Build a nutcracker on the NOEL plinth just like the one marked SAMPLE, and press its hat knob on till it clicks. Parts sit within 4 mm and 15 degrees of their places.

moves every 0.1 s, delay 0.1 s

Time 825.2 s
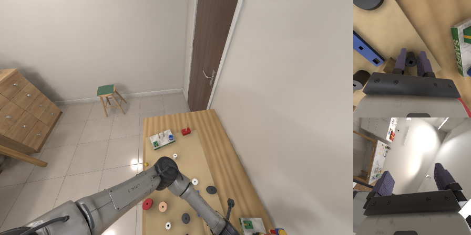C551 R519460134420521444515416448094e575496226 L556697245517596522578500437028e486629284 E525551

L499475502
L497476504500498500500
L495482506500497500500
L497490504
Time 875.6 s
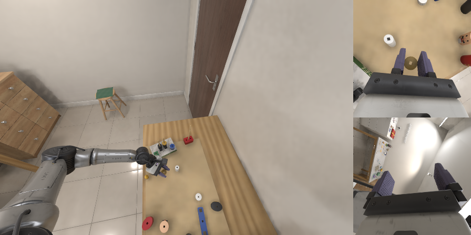C550 R517462130420521444514416448094e574498222 L483687295565570472460500408031e382621289 E525551

L485486525500482500500
L486487525500483500500e486483498
L487488525500483500500
L487487525500482500500
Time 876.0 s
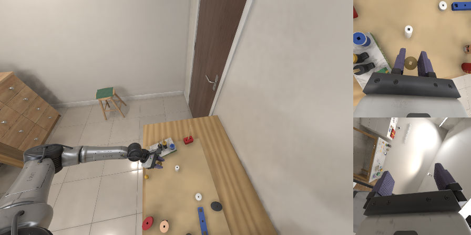C550 R517462130420521444514416448094e574498222 L477681305570570490486500401031e374614288 E525551

L486486524500482500500
L486486524501483500500
L487488525500482500500
L488489526500482500500
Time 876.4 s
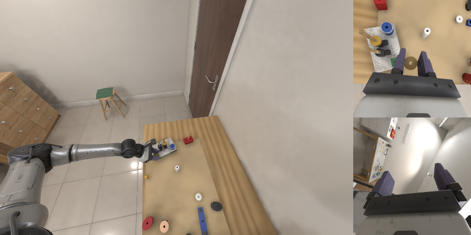C550 R517462130420521444514416448094e574498222 L471675316570570510513501401031e369609286 E525551

L489488528500482500500
L490488529500482500500
L493488528500483500500
L498491525500485500500
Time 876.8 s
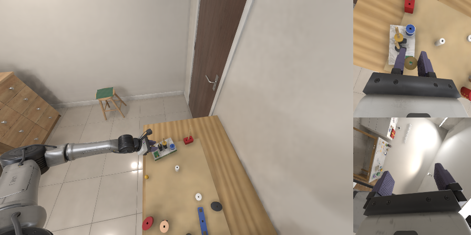C550 R517462130420521444514416448094e574498222 L466670329565570528539500408031e367608284 E525551

L501494521500487500500
L504497515500490500500
L506499509501493500500
L505500504501496500500
